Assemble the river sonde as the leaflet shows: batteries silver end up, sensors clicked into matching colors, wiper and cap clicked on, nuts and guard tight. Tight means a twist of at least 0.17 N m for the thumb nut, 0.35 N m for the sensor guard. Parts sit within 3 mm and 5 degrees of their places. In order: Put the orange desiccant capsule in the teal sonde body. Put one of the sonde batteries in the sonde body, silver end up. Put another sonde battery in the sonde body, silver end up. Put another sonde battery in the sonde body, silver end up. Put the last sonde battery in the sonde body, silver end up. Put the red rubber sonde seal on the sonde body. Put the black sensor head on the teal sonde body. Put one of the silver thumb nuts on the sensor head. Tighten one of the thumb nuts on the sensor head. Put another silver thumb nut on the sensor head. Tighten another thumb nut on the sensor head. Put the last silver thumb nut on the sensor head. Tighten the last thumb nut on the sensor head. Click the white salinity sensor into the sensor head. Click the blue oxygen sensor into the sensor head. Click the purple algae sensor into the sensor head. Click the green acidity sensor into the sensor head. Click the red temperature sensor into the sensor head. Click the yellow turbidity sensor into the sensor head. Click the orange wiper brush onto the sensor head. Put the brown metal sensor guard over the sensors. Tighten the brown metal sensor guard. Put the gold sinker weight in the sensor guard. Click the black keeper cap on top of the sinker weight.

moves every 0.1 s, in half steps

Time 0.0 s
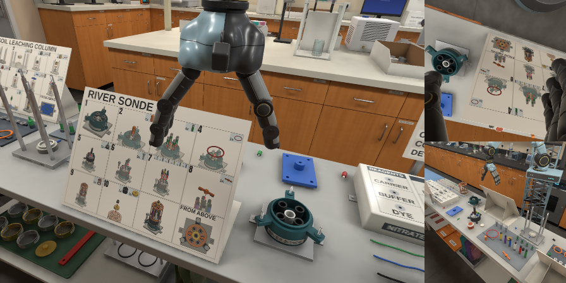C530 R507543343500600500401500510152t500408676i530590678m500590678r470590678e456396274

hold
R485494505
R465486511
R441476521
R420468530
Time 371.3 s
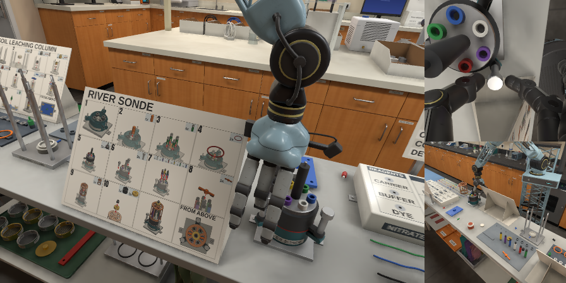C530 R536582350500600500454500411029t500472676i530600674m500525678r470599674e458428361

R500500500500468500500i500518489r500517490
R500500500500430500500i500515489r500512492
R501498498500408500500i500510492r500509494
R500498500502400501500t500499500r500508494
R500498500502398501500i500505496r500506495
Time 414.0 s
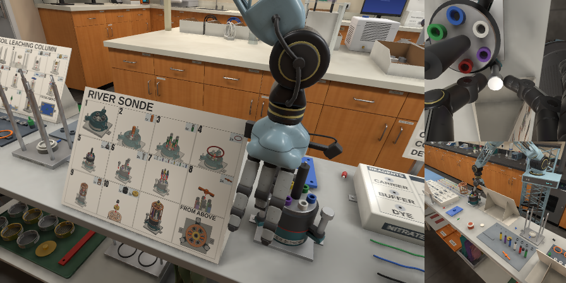C530 R536583350500600500455500411025t500475675i530600675m500523678r470605672e458429362

Rt500498500i500503498r500503498
Ri500513492r500510493
R500500500500486500500i500517488r500513490
R500500500500450500500t500499500i500517488r500512491
R500500500500418500500i500511491r500509492
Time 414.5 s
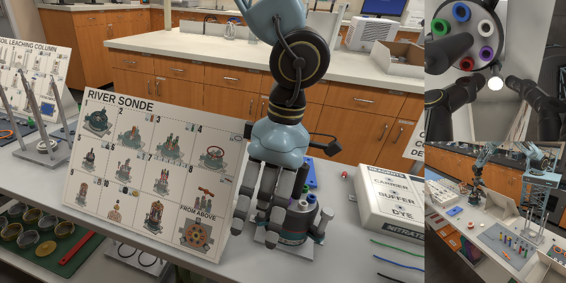C530 R536583350500600500462500407029t500473675i530614665m500525678r470615665e459428361

R500498500500402500500i500507494r500509492
R500498500500398500500r500505496
R500498500500396500500i500505496r500505496
R500500500500402500500r500505496
R500500500500438500500
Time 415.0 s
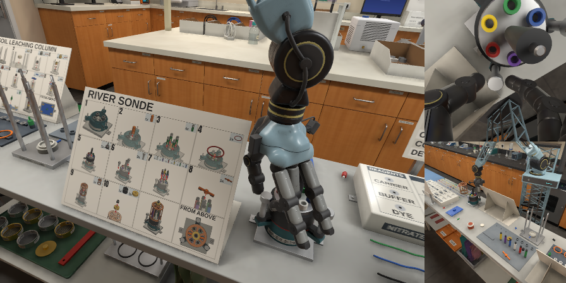C530 R536583350500600500556500417030t500472675i530623658m500525678r470623659e466422349

hold
hold
hold
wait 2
R498500499
hold
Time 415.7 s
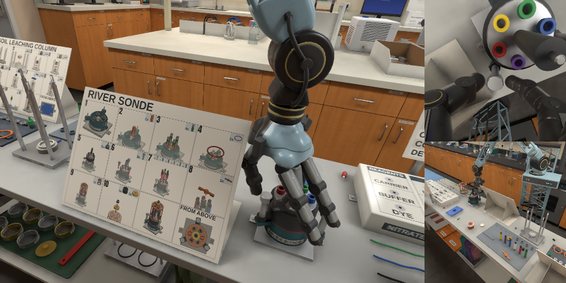C530 R536583350500600500564500423030t500472675i530625657m500525678r470625657e466421347

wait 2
Rt500502500m500497500
Rt500506500m500494500
Rt500509500
Rt500504500m500495500
Rt500501500m500497499
R500502500t500505498i500497503m500489496r500496504
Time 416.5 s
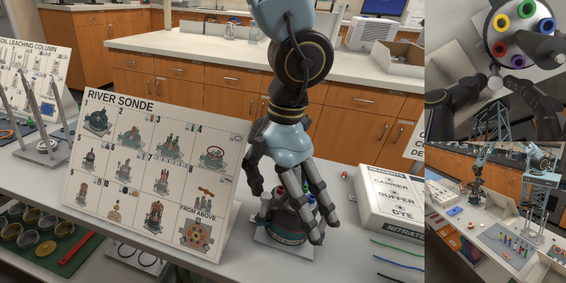C530 R536583350500600500564500423021t500477676i530625657m500521678r470625657e466421347

Rt500510496i500493506m500482493r500493506
Rt500512495i500493506m500480492r500493506
R500500500500516500500t500513495i500492506m500480492r500492506
R500500500500548500500i500492506m500480492r500492506
R500500500500572500500i500492506r500492506
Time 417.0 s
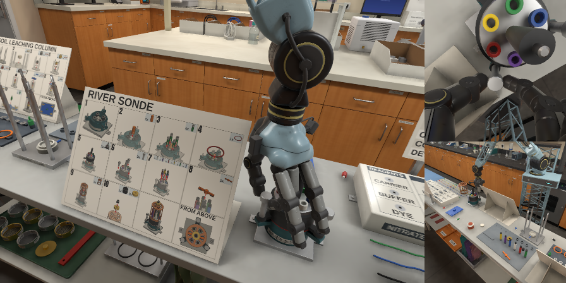C530 R536583350500600500545500411018t500478675i530613666m500520677r470613666e465422350

R500500500500580500500t500512496i500492505r500492505
R500500500500580500500i500492505r500492505
R500498500500578500500i500493504r500493504
R500498500500578500500i500493504r500493504
R500500500500580500500
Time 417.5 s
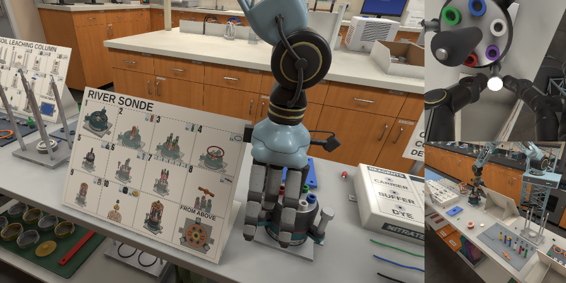C530 R536583350500600500481500402018t500478675i530603673m500520677r470603673e460427359

R500500500500562500500i500495502r500495502
R500500500500530500500
Ri500497501r500497501
Ri500496502r500496501
hold
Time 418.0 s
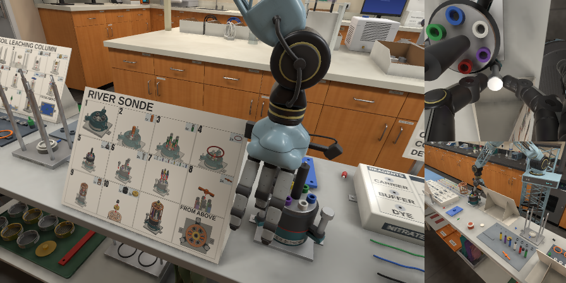C530 R536583350500600500455500411018t500478675i530596676m500520677r470595676e458429363

Rt500506498i500499500m500490497r500500501
Rt500499500i500502499m500499500r500503499
Rm500501500
Ri500502499
R500500500t500499500
Rm500501500
Rt500497500m500503500
Rt500497500
Rt500498500i500505498r500505498
Ri500515492r500515492
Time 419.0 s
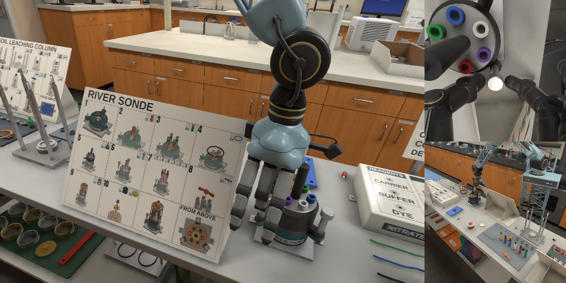C530 R536583350500600500455500411028t500473676i530599674m500524678r470598675e458429363

R500500500500480500500t500499500i500519488m500501500r500519489e501498498
R500500500500442500500i500516489r500516489
R500500500500412500500i500513490r500511492
R499498497500402500500
R500498500500400500500i500505496
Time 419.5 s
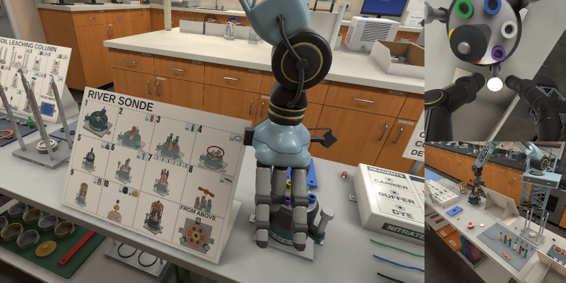C530 R536583350500600500508500400029t500473676i530622659m500525678r470618663e461426357

R499500502500396500500r500505496
R500498500500408500500i500501499r500505496
R498498499500446500500r500505496
hold
hold
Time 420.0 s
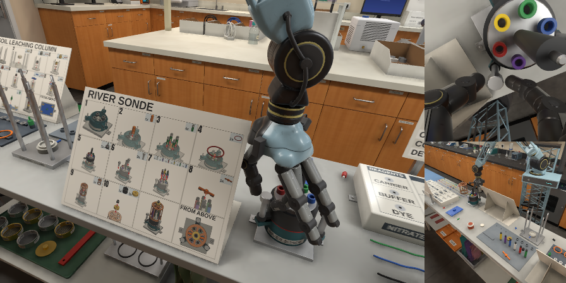C530 R536583350500600499565499424029t500472676i530624657m500525678r470624658e466421348

hold
R501500498t500502500m500498500
Rt500506500m500494500
Rt500509500m500491500
Rt500502499m500498499
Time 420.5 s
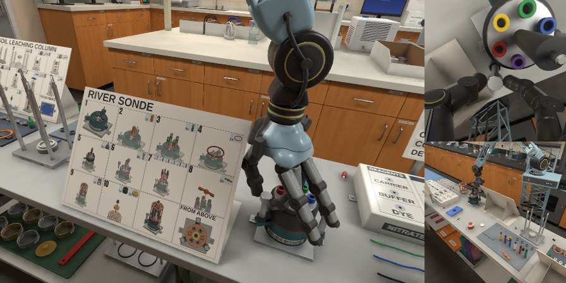C530 R536583350500600500564500423021t500476676i530624657m500521678r470625657e466422348

Rt500508497i500497503m500487495r500496503
Rt500517493i500493506m500473488r500493506
Rt500523490i500493506m500465482r500493506
Ri500492506r500492506
Rt500524490i500492506m500465483r500492506
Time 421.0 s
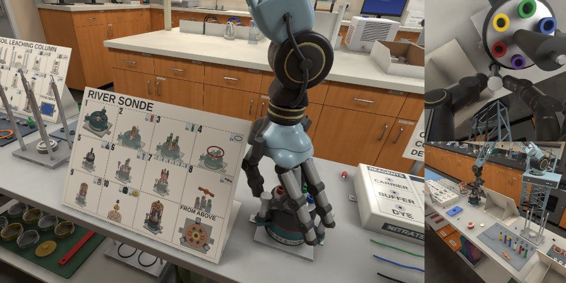C530 R536583350500600500564500423018t500478675i530618663m500519677r470618663e466422349

R500498500502506501500i500492506r500492506
R500498500502510501500i500492505r500492505
R500498500500514500500t500523490i500492505r500492505
R500498500500514500500i500494504r500493504
R500498500500514500500i500493504r500493504
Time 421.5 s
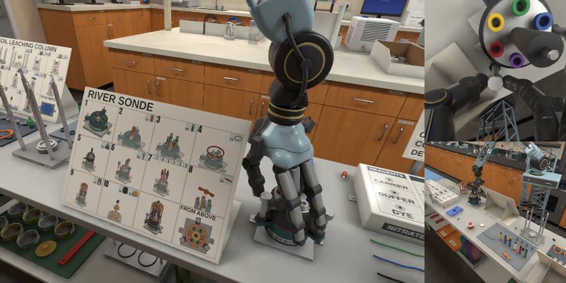C530 R536583350500600500557500418017t500478675i530605672m500519677r470605672e465422349

R500498500500512500500i500496502m500465482r500494503
R500498500500512500500
R500498500500514500500i500498501r500496501
R500498500500514500500
R500498500500514500500i500497501r500497501
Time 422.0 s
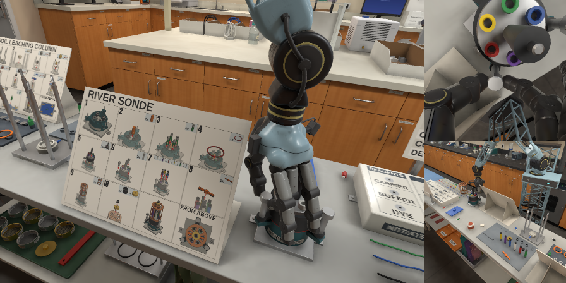C530 R536583350500600500547500411017t500478675i530600675m500519677r470596675e464423351

R500498500500512500500
R500498500500512500500
R500498500500514500500i500497501
R500498500500514500500
R500498500500514500500
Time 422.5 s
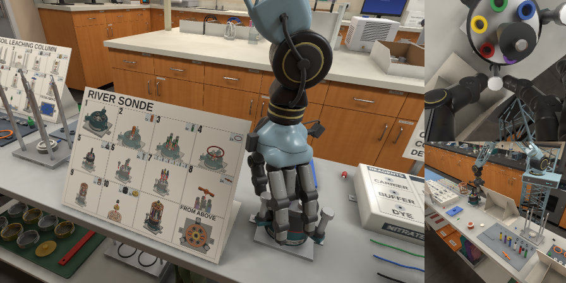C530 R536583350500600500536500407017t500478675i530596676m500519677r470595676e463424353

R500498500500514500500
R500498500502512501500
R500498500502512501500
R500498500500514500500
R500498500500514500500
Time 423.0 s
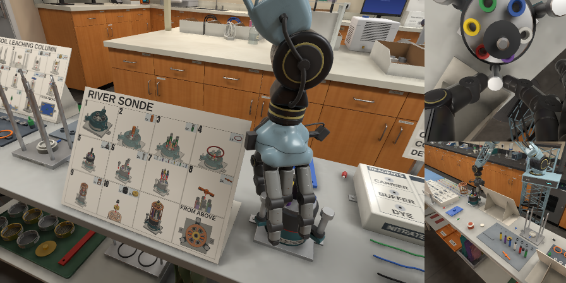C530 R536583350500600500524500403017t500478675i530595676m500519677r470595676e463424354

R500498500500514500500
R500498500500512500500
R500498500500512500500
R500498500500514500500
R500498500500514500500
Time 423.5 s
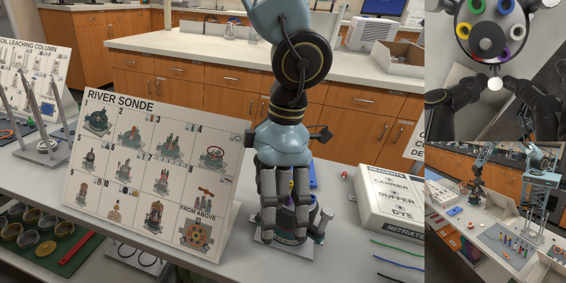C530 R536583350500600500513500401017t500478675i530595676m500519677r470595676e462425356

R500498500500514500500
R500498500500512500500
R500498500501512498500
R500498500501514498500
R500498500500514500500
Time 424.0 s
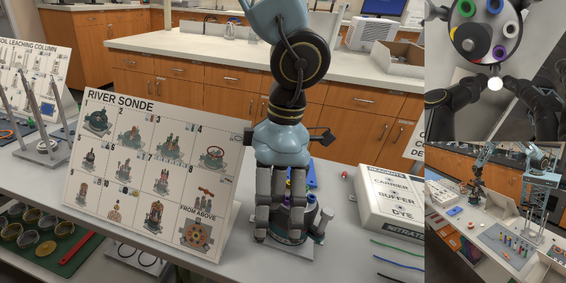C530 R536583350500600500501500400017t500478675i530595676m500519677r470595676e461426357

R500498500500514500500
R500498500500514500500
R500498500502512501500
R500498500502512501500
R500498500500514500500
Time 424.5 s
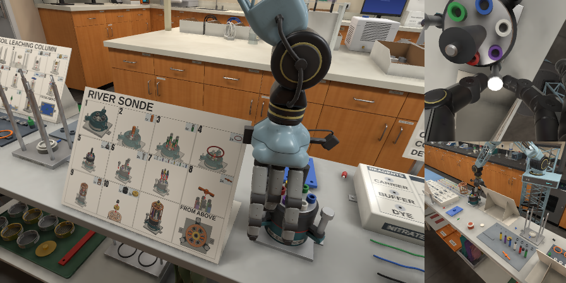C530 R536583350500600500489500401017t500478675i530595676m500519677r470595676e460427359

R500498500500514500500
R500498500500514500500
R500498500500514500500
R500498500500512500500
R500498500500512500500
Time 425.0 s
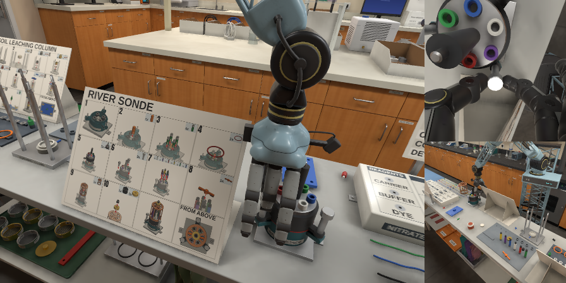C530 R536583350500600500477500403017t500478675i530595676m500519677r470595676e459428361

R500498500500514500500
R500498500501514498500
R500498500501514498500
R500498500500514500500
R500498500500514500500
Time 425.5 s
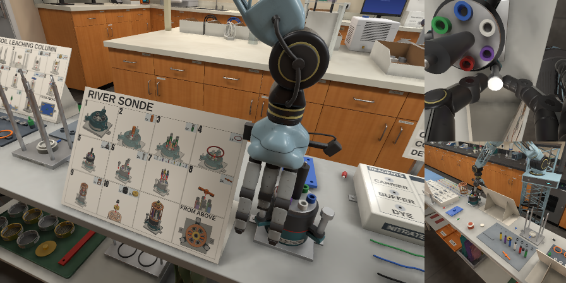C530 R536583350500600500465500406017t500478675i530595676m500519677r470595676e458429362

R500498500500512500500
R500498500500512500500
R500498500500512500500
hold
hold
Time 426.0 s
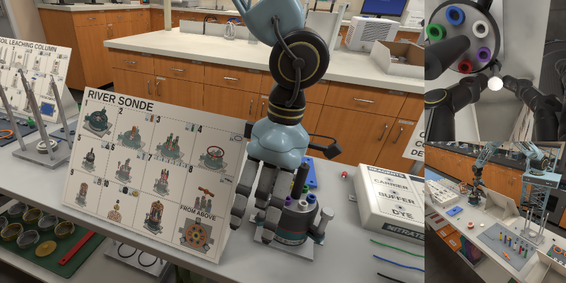C530 R536583350500600500455500411017t500478675i530595676m500519677r470595676e457430364

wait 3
R500496500
hold
hold
Rt500515494m500476490
Rt500504499m500494498
Rt500499500m500501500
hold
Rt500499500
Rm500500499
Rt500497499m500502499
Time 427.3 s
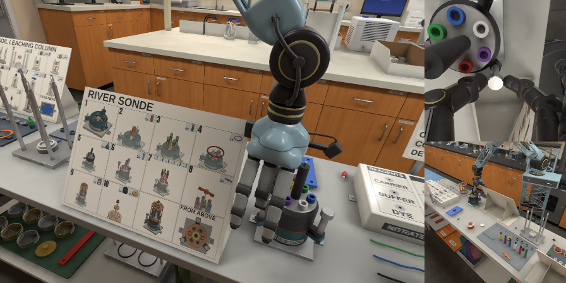C530 R536583350500600500455500411023t500476676i530595676m500522678r470595676e457430363

Rt500497499
hold
Rt500499500i500512494m500502500r500512494
R500500500500488500500t500499501i500520489m500502501r500517491
R500500500500454500500i500520488r500517490
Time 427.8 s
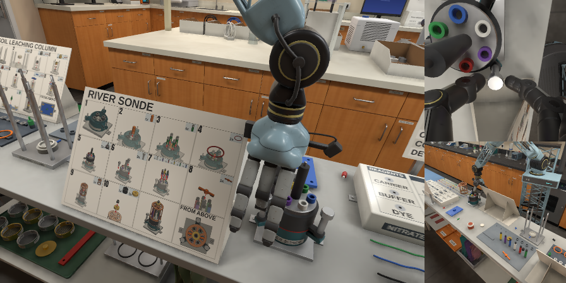C530 R536583350500600500461500408029t500473675i530610669m500525678r470608669e457429363

R500500500500420500500i500516489r500516489
R501498498500404500500i500511491r500513490
R500498500502400501500r500509493
R500500500502398501500i500503497r500505496
R500500500500400500500i500505496
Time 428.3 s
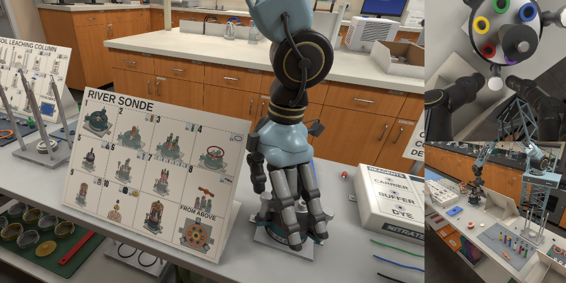C530 R537583350500600500547500412030t500473676i530620661m500526678r470624657e464423352

R500498500500432500500r500501499
hold
Ri500501499
hold
R498500499500500500500
hold
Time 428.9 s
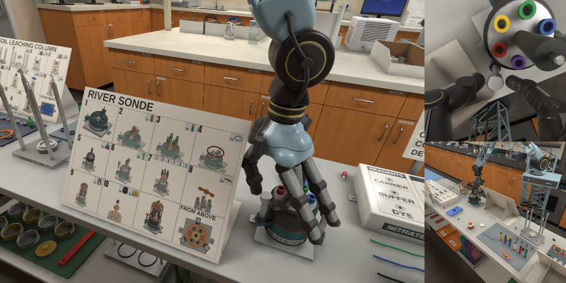C530 R536583350500600500565500424030t500473676i530625657m500526678r470625657e466421348

Rt500503500m500497500
Rt500507500m500493500
Rt500510500m500490500
Rt500505500m500495500
Rt500503498i500499501m500494497r500499501
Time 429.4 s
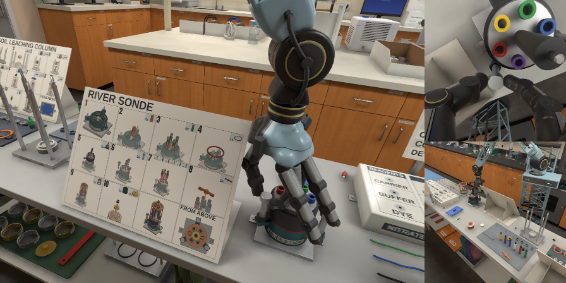C530 R536582350500600500564500424021t500477677i530625657m500522679r470625657e466421348

Rt500512495i500495504m500479491r500495505
Rt500521490i500493506m500467483r500493506
R500500500t500523489i500493506m500464481r500492506
R500500500500502500500t500524489i500492506m500464481r500491507
R500498500500508500500i500492506m500464482r500494504
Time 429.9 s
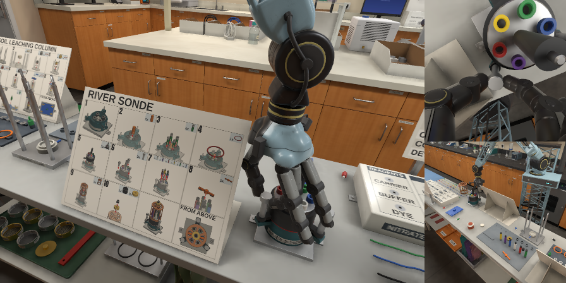C530 R536583350500600500563500423018t500479675i530615665m500520677r470610669e466421348

R500498500500512500500t500523490i500492506r500497502
R500498500500514500500i500492505
R500498500500514500500i500493505r500502499
R500498500500514500500
R500498500500512500500i500497502
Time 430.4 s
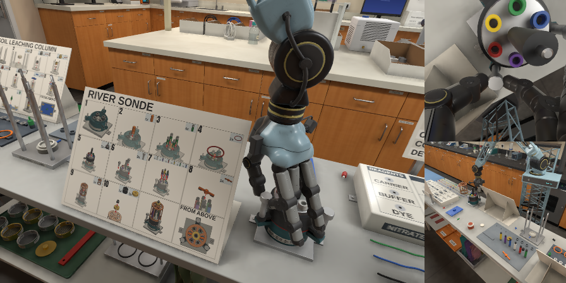C530 R536583350500600500553500415018t500479675i530606672m500520677r470607671e465422349

R500498500500512500500i500502499
R500498500500514500500
R500498500500514500500i500502499
R500498500500514500500
R500498500500514500500i500500499
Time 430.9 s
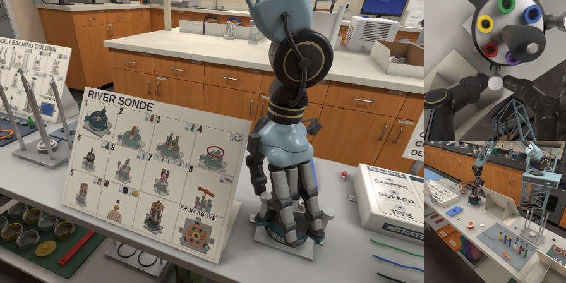C530 R536583350500600500543500410018t500479675i530607671m500520677r470608670e464423351

R500498500500514500500
R500498500500514500500
R500498500500514500500
R500498500500514500500
R500498500500514500500
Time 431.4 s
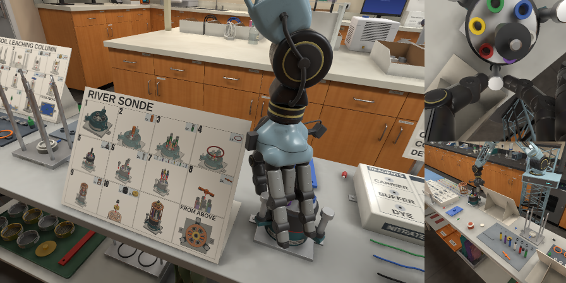C530 R536583350500600500532500405018t500479675i530602674m500520677r470608670e463424353

R500498500500512500500
R500498500500512500500
R500498500500514500500
R500498500500514500500
R500498500500510500500
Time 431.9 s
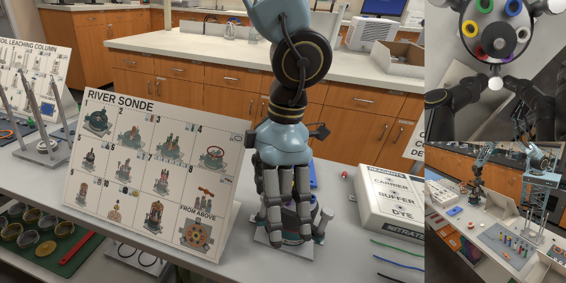C530 R536583350500600500521500402018t500479675i530602674m500520677r470608670e462424355

R500498500502506501500
R500498500502504501500
R500498500500504500500
R500498500500506500500
R500498500500506500500
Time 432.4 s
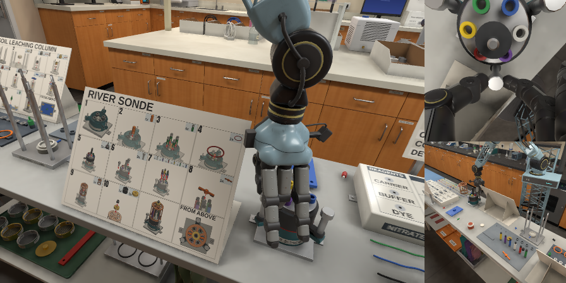C530 R536583350500600500517500401018t500479675i530602674m500520677r470608670e462425355

R500498500500506500500
R500498500500506500500
hold
R500498500500504500500
R500498500500506500500
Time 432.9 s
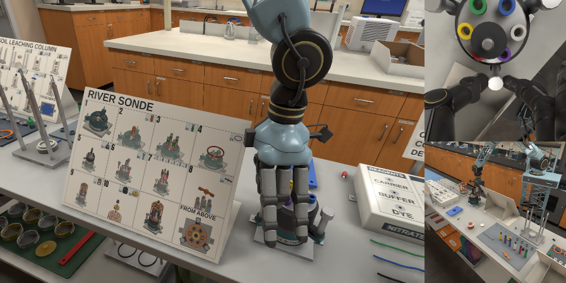C530 R536583350500600500513500401018t500479675i530602674m500520677r470608670e462425355

R500498500500506500500
R500498500500506500500
R500498500500506500500
R500500500500506500500
R500498500500506500500
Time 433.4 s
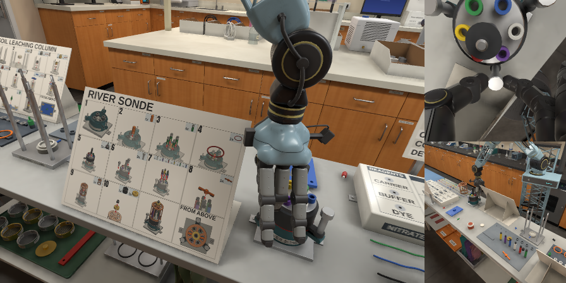C530 R536583350500600500509500400018t500479675i530602674m500520677r470608670e461425356

R500498500500506500500
hold
R500498500500504500500
R500498500500506500500
R498498499500506500500
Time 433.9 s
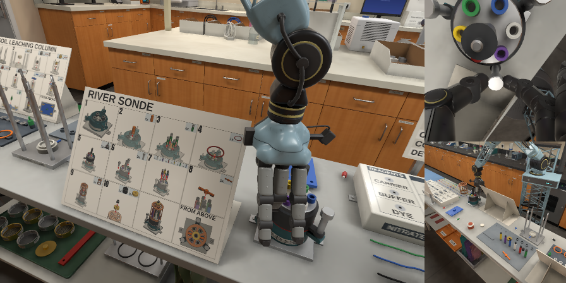C530 R536583350500600499506499400018t500479675i530602674m500520677r470608670e461426357

R498498499502506501500
R500498500502506501500
R500498500500506500500
R500498500500506500500
R500498500500506500500
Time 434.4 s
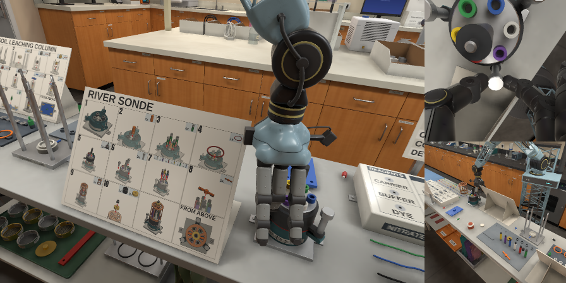C530 R536583350500600500501500400018t500479675i530602674m500520677r470608670e461426357

R500498500500506500500
R500498500500506500500
R500498500500506500500
R500498500500506500500
R498498499500506500500
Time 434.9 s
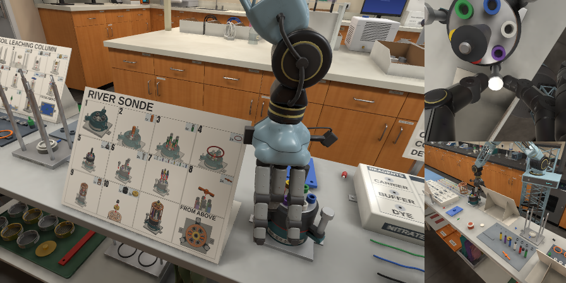C530 R536583350500600500497500400018t500479675i530602674m500520677r470608670e461426358

R498500499500506500500
R500500500500506500500
R500498500500506500500
R498498499500506500500
R498500499502506501500
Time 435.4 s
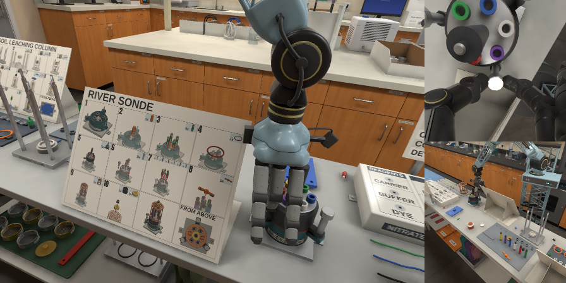C530 R536583350500600500493500400017t500479675i530602674m500520677r470608670e460426358

R500500500502506501500
R500500500500500500500
hold
hold
hold
hold
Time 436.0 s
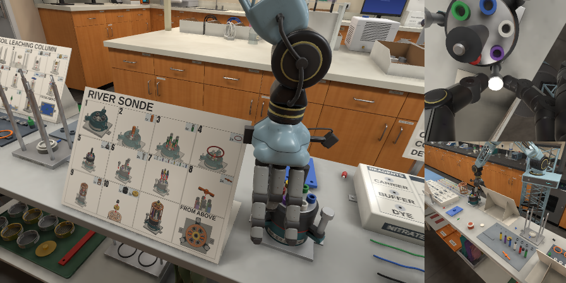C530 R536583350500600500493500400017t500479675i530602674m500520677r470608670e460426358

R500500500500504500500
R500500500500506500500
R500500500500506500500
R500500500500506500500
R500500500500506500500
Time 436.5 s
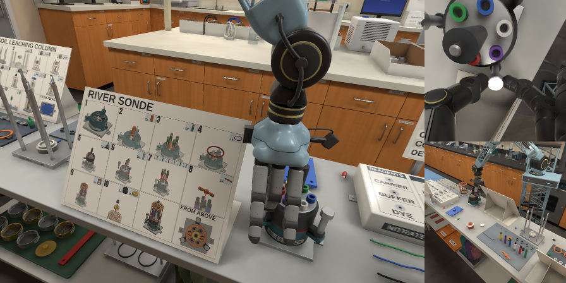C530 R536583350500600500490500401017t500479675i530602674m500520677r470608670e460427359

hold
hold
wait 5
R500502500500504500500
R500502500500508500500
hold
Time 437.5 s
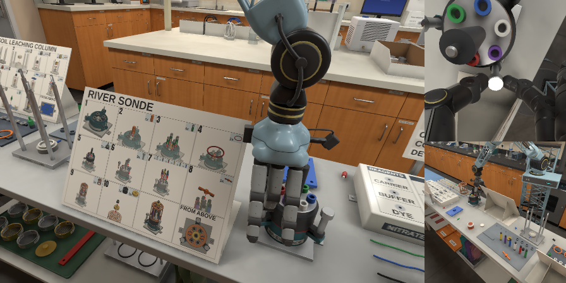C530 R536583350500600499486499401017t500479675i530602674m500520677r470608670e460427359

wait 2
Rt500512496i500503498m500481493
Rt500501500i500501500m500499500
Rt500499500m500501500
Ri500501499
Rt500499500
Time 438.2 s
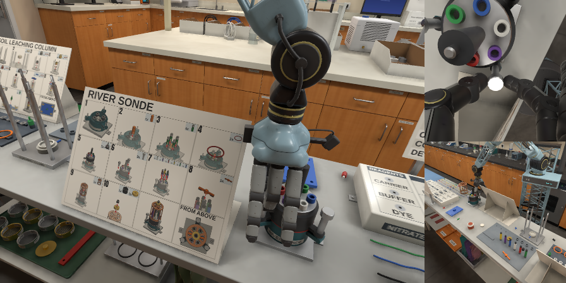C530 R536583350500600499486499401022t500477676i530601674m500522678r470608670e460427359

Rm500500499r500501499
Rt500496500i500505497m500503500r500503498
Rt500496500m500504500
Rm500503500
Rt500498500i500510493r500507495
